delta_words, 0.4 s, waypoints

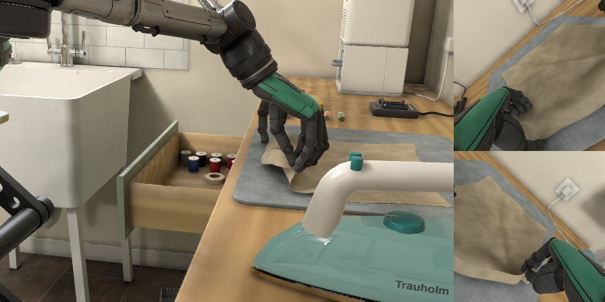R 108 245 730, 1 100 0, 100 -1 -6, 0, tips 11 49 121, 23 55 127, 5 62 124, -13 55 123, -28 54 109. L 122 276 954, 1 100 0, -99 1 15, 57, tips 14 -11 124, 21 -83 125, 4 -83 125, -13 -83 121, -28 -86 109. Camera 471, 1 31 95, 100 -3 0

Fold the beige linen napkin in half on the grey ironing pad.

R right 0t509530481i495471486m500494497r501497499l500501500 L down 8 ccw 1 open 1t499500501i501500500m500500500r500500500l500501500
